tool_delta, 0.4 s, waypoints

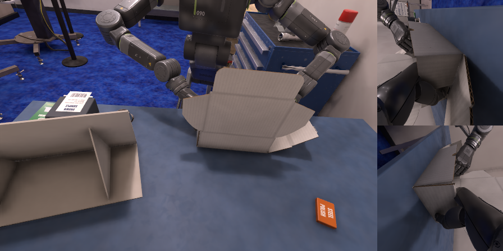R 66 473 488, 4 77 -63, 99 -10 -7, 4, tips 15 44 123, 20 62 123, 4 64 124, -12 65 122, -27 67 109. L 297 479 461, -6 70 -72, 99 -6 -13, 0, tips 14 -37 124, 21 -52 125, 4 -50 125, -12 -46 121, -27 -48 109. Base. Camera 503, 5 69 72, 100 -8 0

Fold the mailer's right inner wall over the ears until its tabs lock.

R496500495499499500496t506537476i499487494m500491497r501494498l500496499 L501500501500500500501t500485495i499509496m500502499r501504498l500500501 B500500500
